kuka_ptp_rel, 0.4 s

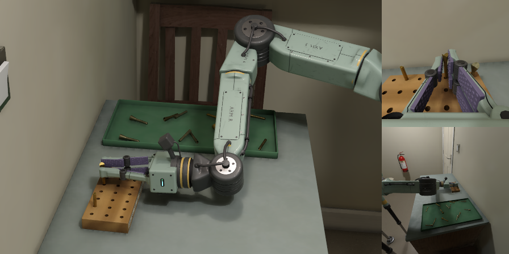R joints 26 98 -116 115 1 -89 -60, 853 171 63, 99 -7 -8, -7 -100 -5, 8. Torso joints 599. Base. Camera 635 1270 790, 4 -87 -49, -100 -7 4

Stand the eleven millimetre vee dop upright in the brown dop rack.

PTP_REL {A1 -0.30, A2 -0.28, A3 -0.16, A4 -0.23, A5 -0.15, A6 -0.16, A7 0.05}
GRIP(0.0)
